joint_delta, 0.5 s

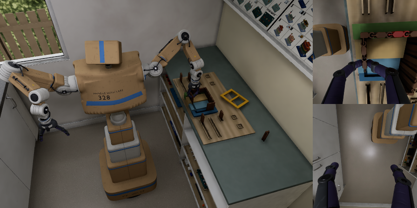R joints -8 133 17 136 -60 31 65, 255 -381 269, 0 0 -100, 0 100 0, 126, tips 0 -74 146, 0 74 147. L joints 49 133 -98 121 -43 6 -13, 8 586 104, 0 -1 -100, 1 100 -1, 5, tips 0 11 145, 0 -11 145. Torso joints 584. Base. Camera 1192 -22 1390, -67 18 -72, 27 96 -1

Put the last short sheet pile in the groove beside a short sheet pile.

L503494491498505494500495t500482491i500528485
